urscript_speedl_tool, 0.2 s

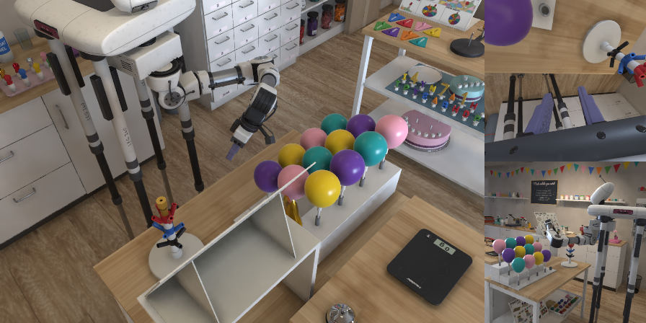R -77 928 993, -47 88 -4, -33 -22 -92, 40. Base. Camera 2004, -3 70 72, 100 5 0

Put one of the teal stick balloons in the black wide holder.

speedl(in_tool([0.049, -0.219, -0.029, -0.30, -0.16, -0.54]), a=5)
rq_move(163)
set_base([0.000, 0.000, 0.00])
